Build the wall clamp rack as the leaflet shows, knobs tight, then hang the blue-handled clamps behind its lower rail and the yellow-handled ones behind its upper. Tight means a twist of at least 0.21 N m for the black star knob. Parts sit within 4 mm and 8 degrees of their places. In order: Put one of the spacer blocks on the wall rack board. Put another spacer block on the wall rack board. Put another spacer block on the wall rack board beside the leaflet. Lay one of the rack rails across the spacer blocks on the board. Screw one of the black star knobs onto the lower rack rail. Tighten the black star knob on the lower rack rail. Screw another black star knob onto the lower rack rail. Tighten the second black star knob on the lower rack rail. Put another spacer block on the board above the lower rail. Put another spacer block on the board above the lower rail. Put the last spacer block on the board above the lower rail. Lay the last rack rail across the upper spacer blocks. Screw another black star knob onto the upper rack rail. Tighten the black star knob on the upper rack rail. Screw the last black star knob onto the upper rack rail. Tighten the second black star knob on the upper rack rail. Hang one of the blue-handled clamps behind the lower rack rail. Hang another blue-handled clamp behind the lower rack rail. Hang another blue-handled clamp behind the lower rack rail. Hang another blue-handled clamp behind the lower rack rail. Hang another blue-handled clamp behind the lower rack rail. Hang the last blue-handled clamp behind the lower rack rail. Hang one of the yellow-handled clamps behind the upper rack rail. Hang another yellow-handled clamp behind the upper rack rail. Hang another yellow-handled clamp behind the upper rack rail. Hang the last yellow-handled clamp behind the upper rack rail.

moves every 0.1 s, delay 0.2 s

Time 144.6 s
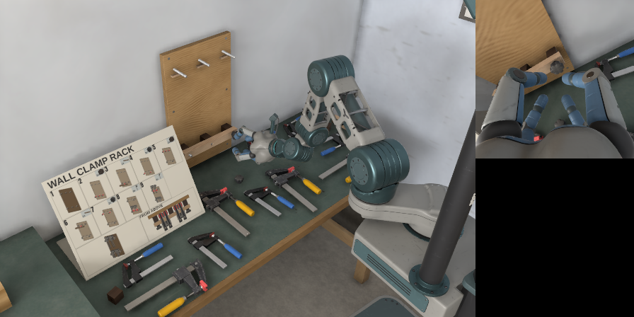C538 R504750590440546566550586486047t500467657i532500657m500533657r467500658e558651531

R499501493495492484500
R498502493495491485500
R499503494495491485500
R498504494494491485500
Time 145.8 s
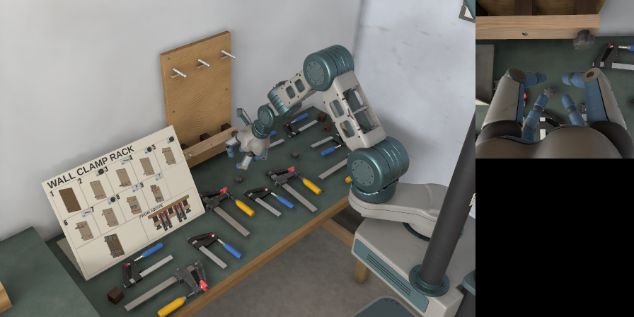C538 R503757581471591530595530503047t500467657i532500657m500533657r467500658e554644524

R497507496494489488500
R498507496493487490500
R498507497492487490500
R498508497492487490500
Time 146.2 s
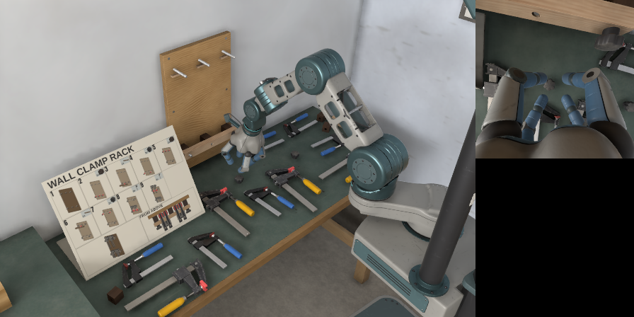C538 R502760579483597519598514516047t500467657i532500657m500533657r467500658e549649528

R498510498492487491500
R498514499493487492500
R498519499494489493500
R499522500496493495500
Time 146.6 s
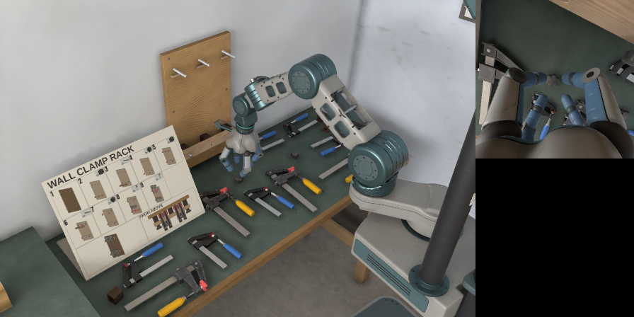C538 R502765577496600504593502536047t500467657i532500657m500533657r467500658e546657534

R500522500498497498500
R500516500
hold
hold
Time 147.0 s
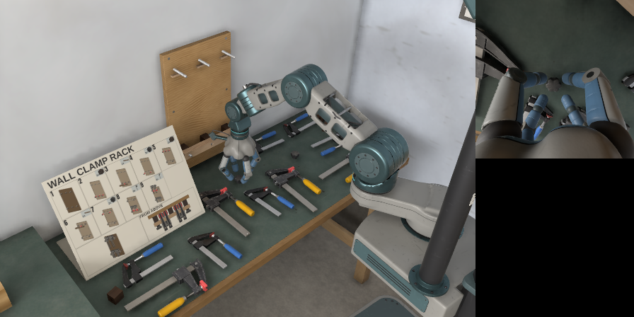C538 R502774577501600499591500542047t500467657i532500657m500533657r467500658e543665537

hold
R500500500
hold
hold
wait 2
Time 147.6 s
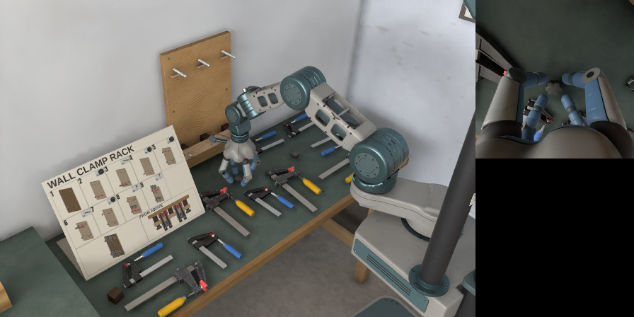C538 R501774577500600500591500542047t500467657i532500657m500533657r467500658e543665537

R500501501
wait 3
R499500499t500505500i495500500m500496500r505500500
R498500498
Rt500505500i495500500m500496500r506500500
Rt500505500i495500500m500496500r506500500
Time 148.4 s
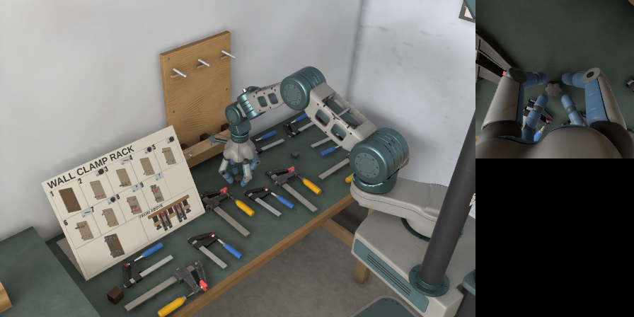C538 R501774577500600500591500542041t500471657i529500657m500530657r470500658e543665537

Rt500505500i495500500m500496500r505500500
Rt500505500i495500500m500496500r506500500
Rt500505500i495500500m500496500r506500500
Rt500505500i495500500m500496500r506500500
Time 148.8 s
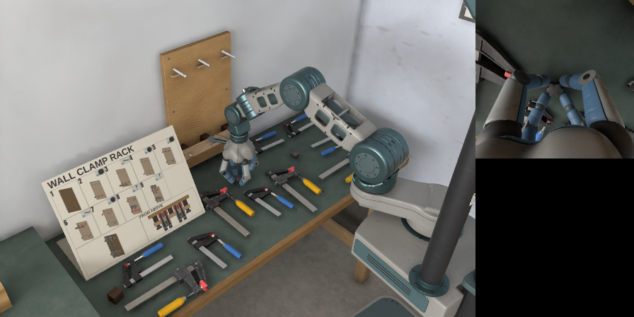C538 R501774576500600500591500542032t500476657i524500657m500527657r476500658e543665537

Rt500501500i500500499m500496500r500500499
Rt500503499i496500498m500498499r505500498
Rt500507496i488500495m500491496r512500494
Rt500512494i482500492m500485492r519500491
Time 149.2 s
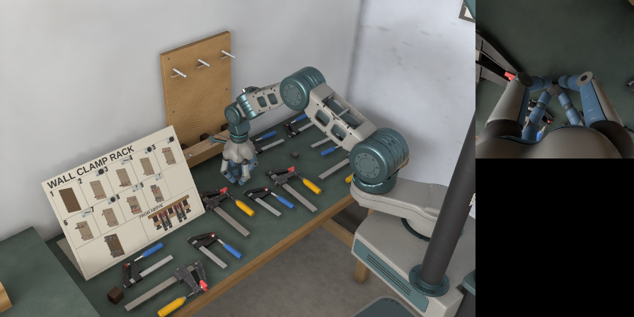C538 R501774576500600500591500542026t500478658i523500658m500524658r478500658e543665537

Rt500512494i480500491m500482492r521500490
R500500500m500483492
hold
hold
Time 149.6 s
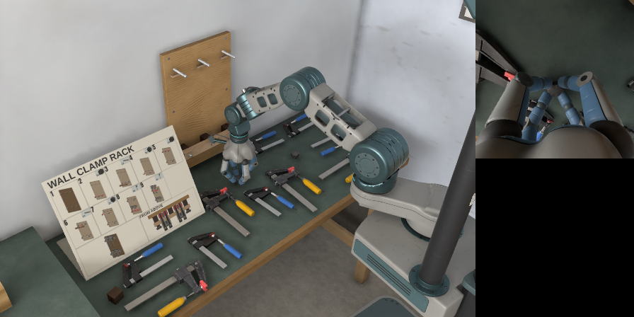C538 R501774576500600500591500542023t500480657i521500658m500523657r479500658e543665537

R500492500
R500483500501499500500
R500476499504497502500
R500475497508494504500
R498477495511491506500
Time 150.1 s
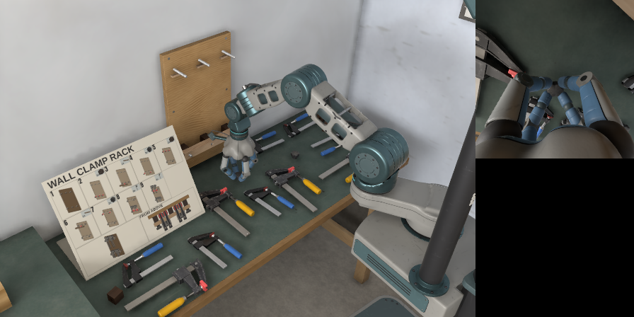C538 R501768577499600502590500544023t500480657i521500658m500523657r479500658e544660535

R498480494513490507500
R496483493513489507500
R495484492513489507500
R495487492513490507500
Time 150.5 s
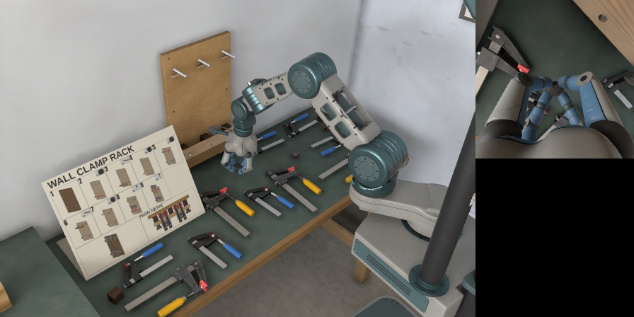C538 R499760575487597519583500556023t500480657i521500658m500523657r479500658e547648525

R495489492513490507500
R494491492513490508500
R494493493514490507500
R494495494514490505500
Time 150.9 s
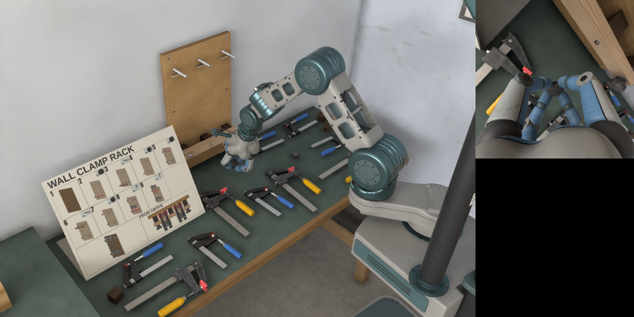C538 R496754572473590535573496568023t500480657i521500658m500523657r479500658e550642517

R494496495515490504500
R493497495516490503500
R493497495516491502500
R493497495516491502500
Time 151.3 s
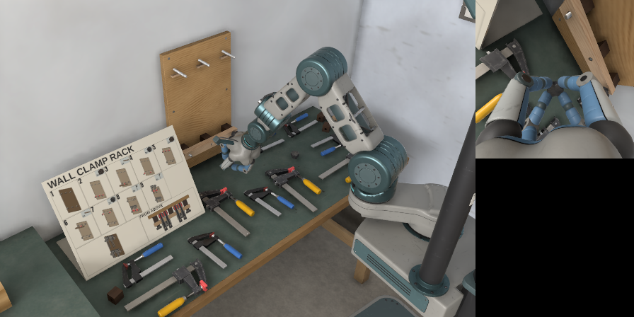C538 R493752570461579548563484576023t500480657i521500658m500523657r479500658e548641512

R493497497516491502500
R493498498516490501500
R492498498516490501500
R491499498516491502500
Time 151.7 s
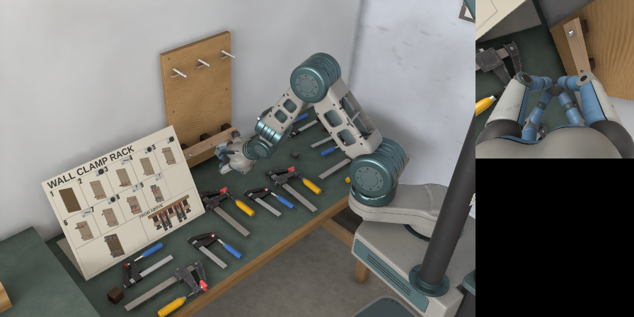C538 R489750569451563560551465578023t500480657i521500658m500523657r479500658e544643509

R491499498516491502500
R491499499516491502500
R491499499516491502500
R490500499516491502500
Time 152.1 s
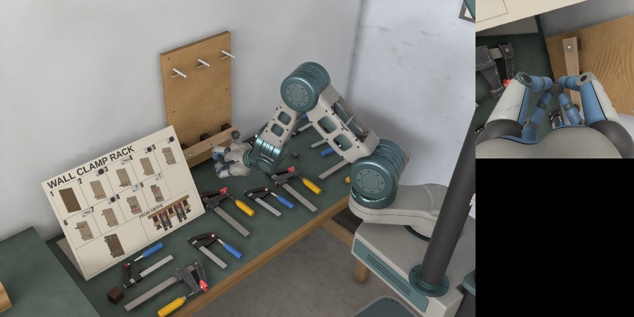C538 R486749568442549565542450575023t500480657i521500658m500523657r479500658e538650508

R489501498516491502500
R487501497517493502500
R486502497518495502500
R485502495518497502500
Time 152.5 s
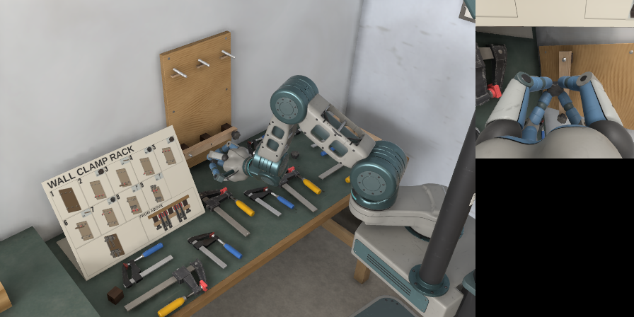C538 R480749567432529567534431564023t500480657i521500658m500523657r479500658e532660508

R484502497518499501500
R482502498519500501500
R481502500518501502500
R483502504513501503500
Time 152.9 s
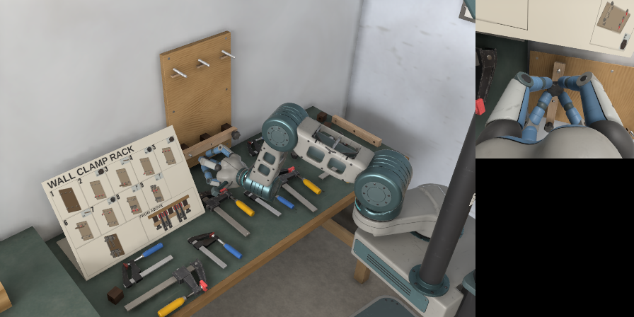C538 R473750566430512570533418547023t500480657i521500658m500523657r479500658e528677500

R487502508508502503500
R493501507t500510495i480500489m500483491r519500490
hold
hold
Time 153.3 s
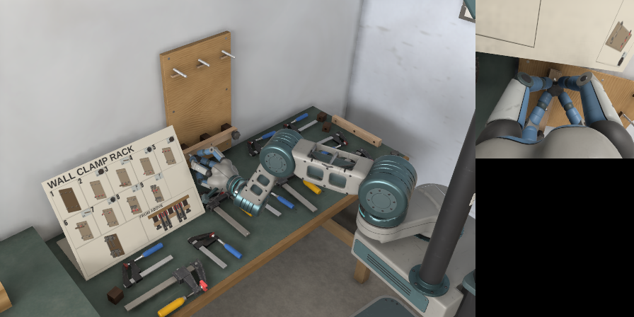C538 R467750568431500572536414535023t500480657i521500658m500523657r479500658e528690496

hold
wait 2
R499501501
R498502501500499500500
R497503502
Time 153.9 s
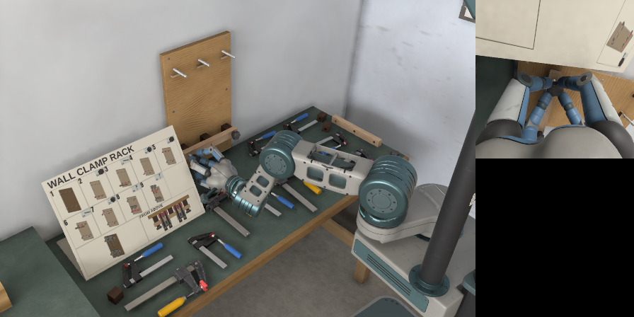C538 R467750568431500572537414535023t500480657i521500657m500522657r479500658e527690496

R498502502500499500500
R498500502
R498500502500499500500
R499500502
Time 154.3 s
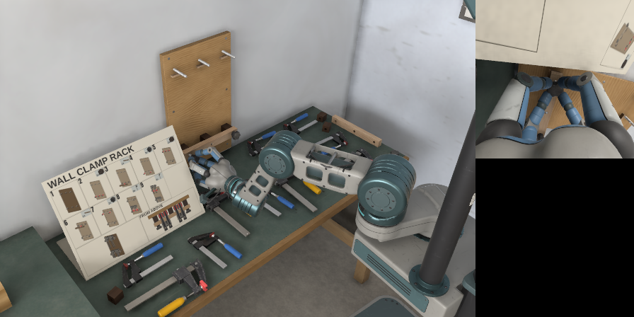C538 R466751569430500572536414536023t500480657i521500657m500522657r479500658e527690498

R499500502
R500500500
hold
hold
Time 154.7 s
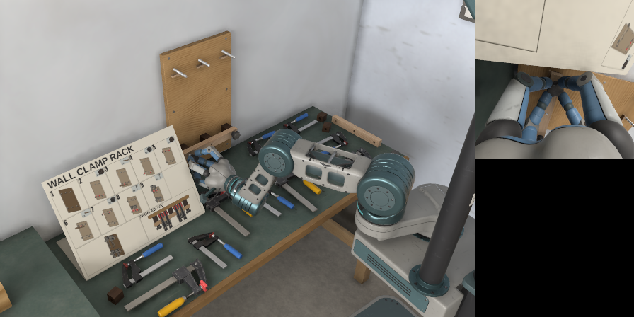C538 R466751569430500571536414536023t500480657i521500657m500522656r479500658e527690498

hold
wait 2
R500499501499500501500
R501499502497500503500
R501499502495500506500
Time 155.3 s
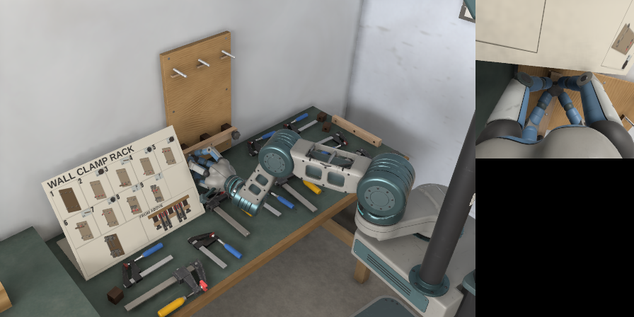C538 R466751569430500571537415537023t500480657i521500657m500522656r479500658e527690498

R500500501492500509500
R499500500489500511500
R499500500487500512500
R500500501487500512500
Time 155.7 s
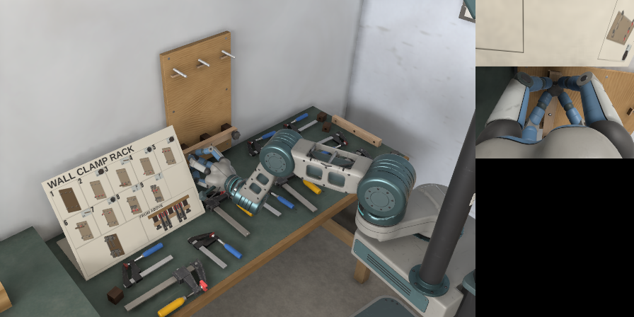C538 R466751570430500571546424545023t500480657i521500657m500522656r479500658e528690499

R500500501487499513500
R499500501487498513500
R499500501487498512500
R500500502487497512500
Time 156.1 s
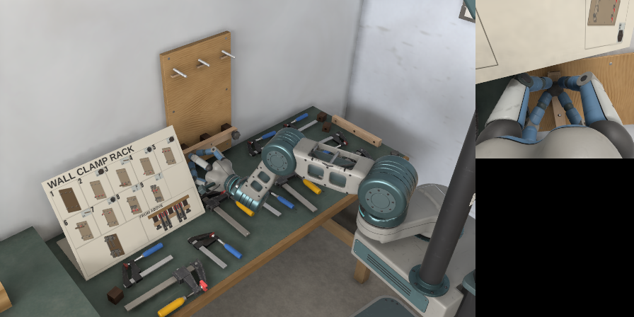C538 R465751570429500570559444559023t500480657i521500657m500522656r479500658e529689500

R501500502487496512500
R500500502484497514500
R500500502476499521500
R500500502468499527500
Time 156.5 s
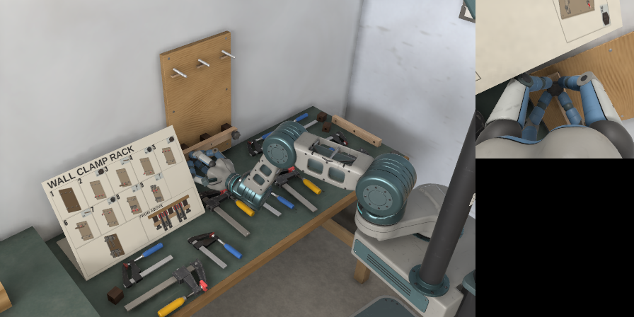C538 R465751571426500567564470571023t500480657i522500657m500522656r480500657e530686504

R500500502463499532500
R501501502460500535500
R500501502459500535500
R500501502461500533500
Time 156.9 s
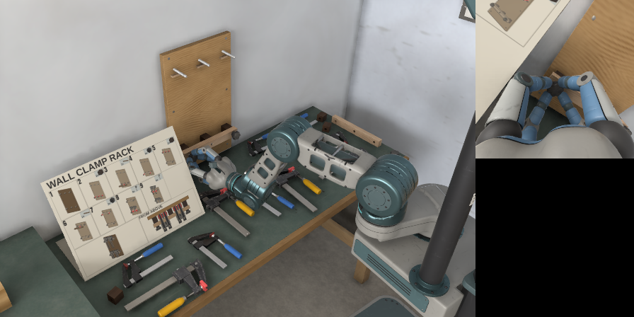C538 R465750571426500567562538569023t500480657i522500657m500522656r480500657e534685506

R500501502466500529500
R501502501474500522500
R500502502482500515500
R500502502490500508500
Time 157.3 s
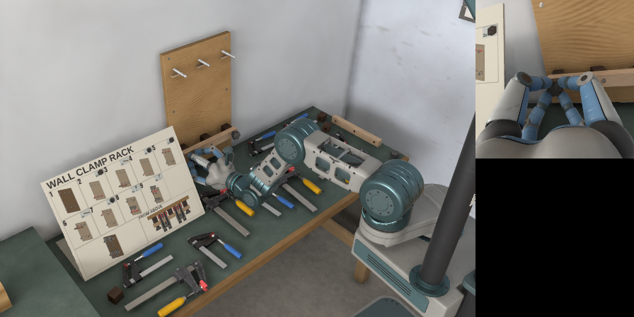C538 R465750571425500567534586538023t500480657i521500657m500522656r480500657e538686506

R500502502496500503500
hold
Rt500510496i480499490m501484493r519499490
hold
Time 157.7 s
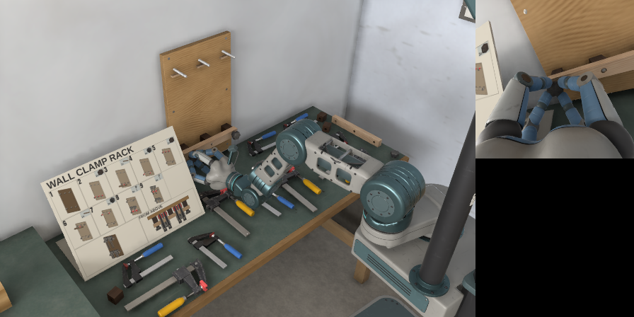C538 R465750571425500567526592529023t500480657i521500657m500522656r479500658e539686506

R501502501
R502502501
R502502501
hold
Ri480499490r520499490
Ri480499490r520499490
Ri480499490r520499490
Ri480499490r520499490
Ri481499490r520499490
Ri481499490r520499490
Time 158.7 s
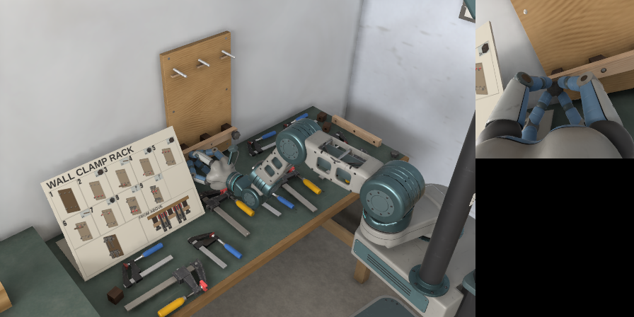C538 R465750571425500567526592530023t500480657i521500657m500522656r479500658e539686506

Ri481498490r520498490
R502502500i481498490r520498489
Ri481498490r520498489
Ri481498490r520498490
R502501500i481498490r520498490
Ri481498490r520498490
Ri481498490r520498490
R500501500i480498490r520498490
Ri480498490r520498490
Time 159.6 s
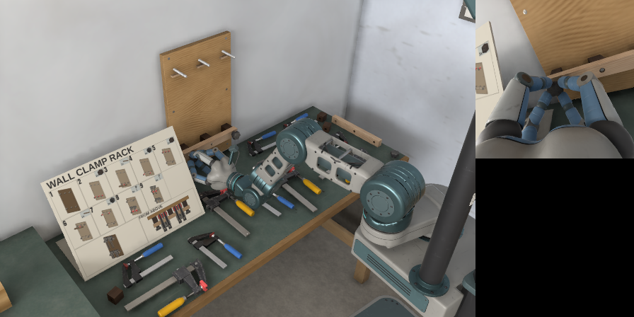C538 R466750571425500567527592530023t500480657i521500657m500522657r479500658e539686506

Ri480498490r520498490
Ri480498490r520498490
Ri480498490m501484492r520498490
R500500500500500497500i480498490m501484492r520498490
R500499500501500491500i480498490m501484492r520498490
R500499500509500482500i480498490m501484492r520498490
R499499501524499473500i480498490m501484492r519498490
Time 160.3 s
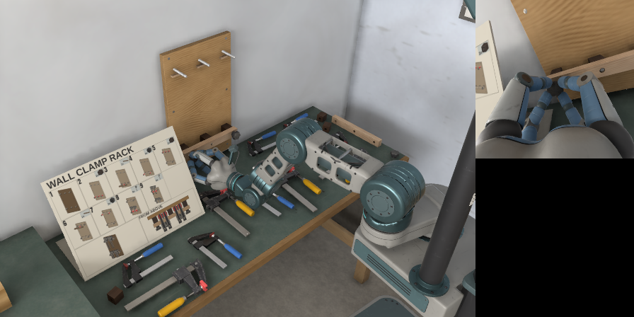C538 R466750571426502567530591530023t500480657i522500657m500522656r480500658e539684505

R499500501535497466500i480498490m501484492r519498490
R499500501540496464500i480498490m501484492r519498490
R500500501541496464500t500511495i481498490r521498489
R500500501541496464500i481497491m501485493r520497490
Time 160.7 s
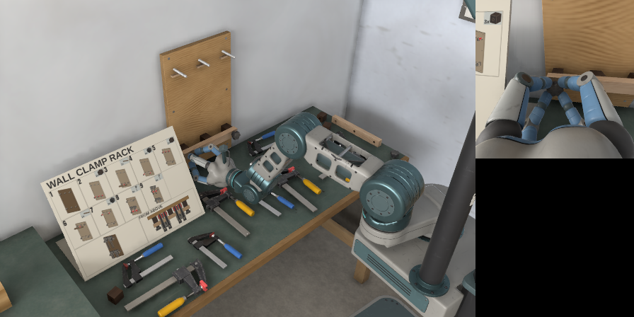C538 R465750570426508567560554559023t500479657i521500657m500522656r479500658e536680505

R500499501541496464500i481497491m501485493r520497490
R500499501541496464500i481497491r520497490
R499499501541496464500i481497491r520497490
R499499501541495464500i481497490m501486493r520497489
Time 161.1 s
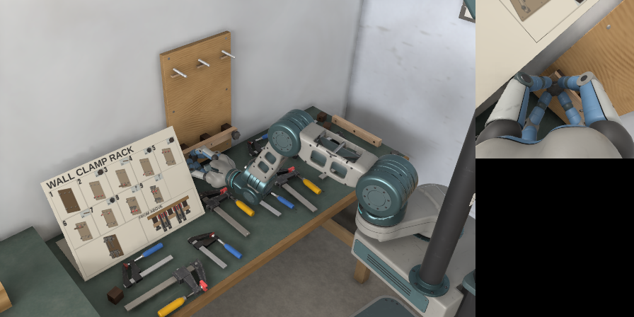C538 R465750570427508567564476573023t500479657i521500657m500521656r479500658e532679506

R499499501541495464500i481497490r520497489
R499499501541496464500i481497490r520497490
R500499500541496464500t500512494i480497490m501487494r519497490
R499499500542495464500t500513494i479497489m501487494r519497490
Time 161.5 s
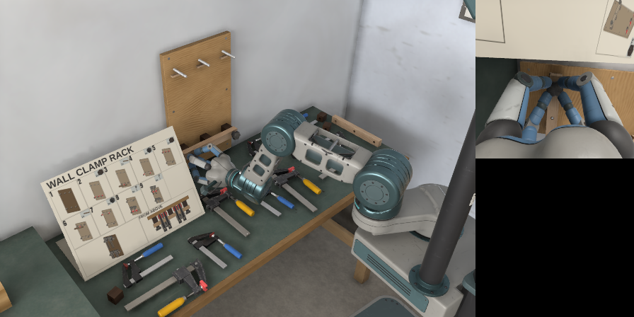C538 R465750571426508567528413540024t500478658i522500658m500521656r479500657e527681506

R498500499542495464500i477496489m501487495r518496492
R499499499542496464500i478497488m501487494r518496491
R499499499542496463500i479496489m501487494r518496491
R499499500542495463500i478496489m501486494r520496490
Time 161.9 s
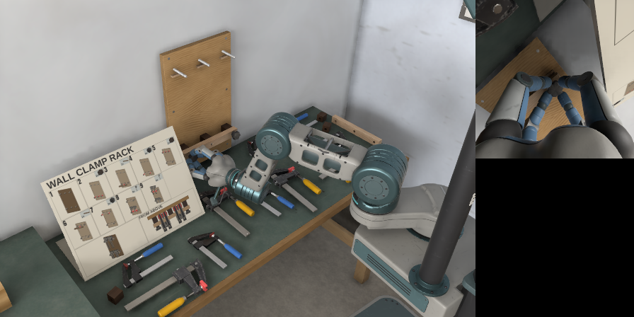C538 R465750571426507567475405483024t500479657i522500658m500522656r479500657e524683506

R498501499535496469500i476497488m501485493r518496491
R499500499520498483500i478496488m501486493r518496491
R499500499507499494500i479496489m501486494r518496491
Ri479496489m501486493r519496490
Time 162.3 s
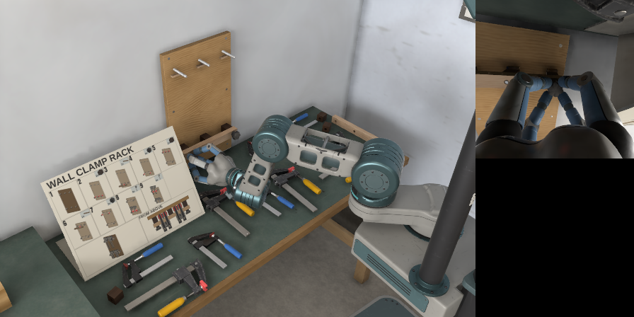C538 R465750571426508566441447440024t500480657i522500658m500522656r479500657e522685506

Ri479496489m501486493r519496490
R499499499504500497500i479496489m501486493r519496490
R499499499511499490500i479496489m501486493r519496490
R499500499520497482500i479496489m501486494r519496491
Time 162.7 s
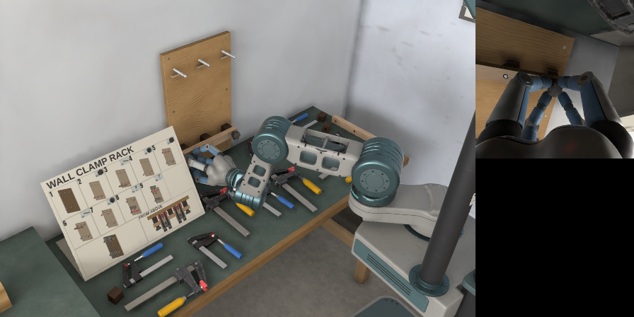C538 R465750571426508566440449438024t500479657i522500657m500522656r479500657e522686506

R499500500529496474500i479496489m501486494r520496490
R499499499536496468500i479496489m501484493r521496490
R498500498539495466500i479497489m501481491r520497490
R499501498539495466500i479497489m501483492r519497491
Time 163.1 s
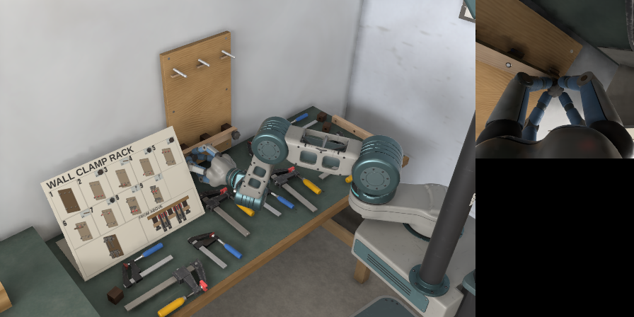C538 R465750571426508567433490427025t500481656i522500657m500525658r479500657e522686507

R499501499538496466500t500510496i480497489m501484492r519497491
R498501498538496466500i479497489m501482491r519497490
R498503498538495466500t500509496i479497489m501479490r519497491
R499503499538495466500t500508496i480497490m501481491r520497490
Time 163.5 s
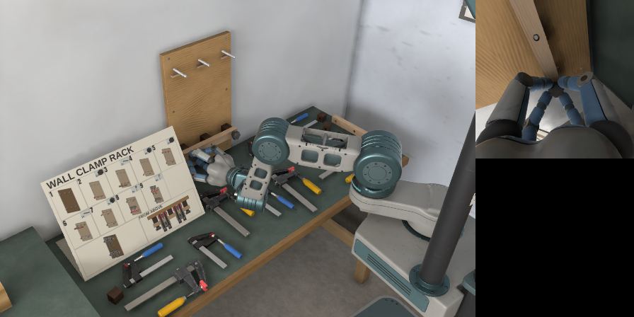C538 R465750572426508567450560438025t500482656i521500657m500526658r479500658e522687507

R500502499538496466500i480497490m501484492r520497490
R500501499538496465500i480497490m501483492r520497490
R500503499538496465500t500511496i480497490m501481491r521497490
R500502500538496466500t500510496i480497490m501482492r521497490
